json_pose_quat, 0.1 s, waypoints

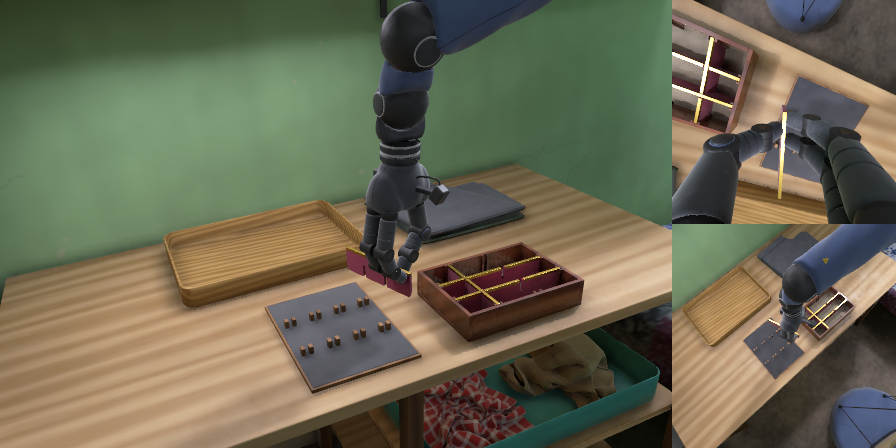R 670 197 123, -2 4 -100, -46 89 5, 0, tips 0 -12 176, 15 10 177, -15 10 178. Camera -89 454 579, 89 -19 -43, -23 -97 -6
{"arm": {"position": [0.670, 0.197, 0.123], "rotation": [0.005, 0.238, -0.971, -0.023], "gripper": 0.000, "thumb": [0.000, -0.012, 0.176], "index": [0.015, 0.010, 0.177], "middle": [-0.015, 0.010, 0.178]}}

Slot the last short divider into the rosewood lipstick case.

{"arm": {"position": [0.676, 0.181, 0.123], "rotation": [0.012, 0.337, -0.941, -0.024], "thumb": [0.000, 0.006, 0.167], "index": [0.015, -0.003, 0.172], "middle": [-0.015, -0.003, 0.171]}}
